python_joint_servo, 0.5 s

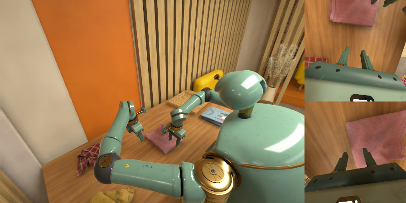R joints 102 12 -93 108 -136 107 -27, 454 14 817, 13 1 -99, 99 0 13, 46. L joints 107 44 -82 95 -114 113 -84, 550 191 911, -8 -21 -97, -98 17 5, 34. Torso joints 179. Base. Camera 37 504 1477, 67 -55 -50, -66 -75 -6
right.servo_j([1.786, 0.205, -1.619, 1.888, -2.379, 1.870, -0.479])
right.gripper.move(0.046)
left.servo_j([1.875, 0.765, -1.428, 1.654, -1.993, 1.970, -1.469])
left.gripper.move(0.034)
torso.move(0.179)
base.move(0.000, 0.000, 0.000)

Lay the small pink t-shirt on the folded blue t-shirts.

right.servo_j([1.723, 0.204, -1.652, 1.864, -2.427, 1.827, -0.422])
right.gripper.move(0.050)
